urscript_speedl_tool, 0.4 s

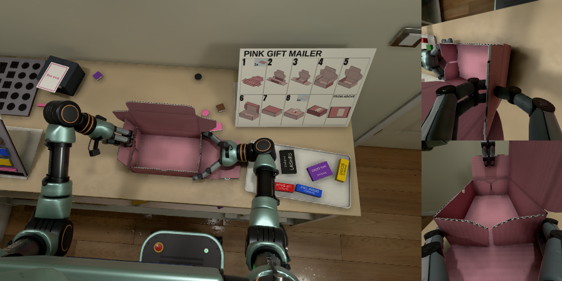R -47 969 305, -95 31 6, 7 0 100, 126, tips 0 -84 140, 12 80 142, -12 79 143. L -273 893 319, 49 87 -4, -87 49 6, 0, tips 0 12 129, 12 -5 131, -12 -5 131. Base. Camera 1004, 0 94 34, 100 0 0

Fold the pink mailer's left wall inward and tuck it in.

speedl(in_tool([0.000, 0.000, -0.001, 0.00, 0.00, 0.00]), a=5) # right
rq_move(0) # right
set_thumb([0.000, 0.000, 0.000]) # right
set_index([0.000, 0.000, 0.000]) # right
set_middle([0.000, 0.000, 0.000]) # right
speedl(in_tool([-0.010, -0.035, -0.013, 0.38, 0.03, 0.04]), a=5) # left
rq_move(255) # left
set_thumb([0.000, 0.017, 0.009]) # left
set_index([0.000, -0.019, 0.011]) # left
set_middle([0.000, -0.017, 0.012]) # left
set_base([0.000, 0.000, 0.000])
